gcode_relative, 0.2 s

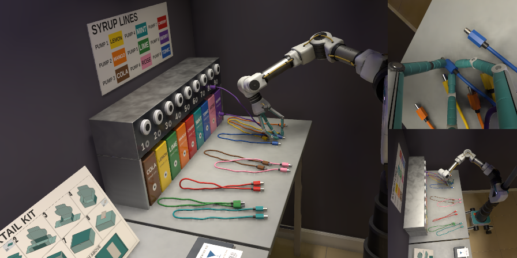R 481 -342 895, -47 -5 -88, 88 9 -47, 18, tips 0 -19 198, 12 5 199, -13 6 198. Base. Camera 143 1255 1681, 40 -82 -41, -91 -39 -10

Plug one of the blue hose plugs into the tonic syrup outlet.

G91 G1 X0.1 Y-0.9 Z12.0 A0.0 B0.0 C0.0 S2.0
M100 (thumb) 0.0 1.0 -0.5
M100 (index) -2.7 -1.9 -1.3
M100 (middle) 2.5 -1.8 -1.3
